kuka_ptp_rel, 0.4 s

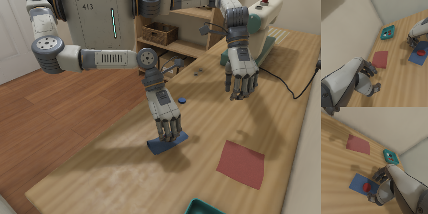R joints 75 -9 -91 76 -140 74 -109, 447 187 46, 0 0 -100, 94 34 0, 43, tips 15 18 124, 21 75 125, 4 75 125, -13 76 122, -28 78 109. L joints 65 100 -67 113 83 -51 17, 401 395 133, 0 -1 -100, -100 1 0, 28, tips 16 -25 124, 21 -68 125, 4 -68 125, -12 -69 121, -28 -71 110. Torso joints 483. Camera 890 78 506, -76 14 -63, 17 98 1

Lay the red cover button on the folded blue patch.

R: PTP_REL {A1 7.42, A2 9.64, A3 2.89, A4 15.07, A5 6.92, A6 6.13, A7 1.69}
R: GRIP(42.5)
L: PTP_REL {A1 -0.05, A2 -0.03, A3 -0.07, A4 -0.04, A5 -0.04, A6 0.10, A7 0.00}
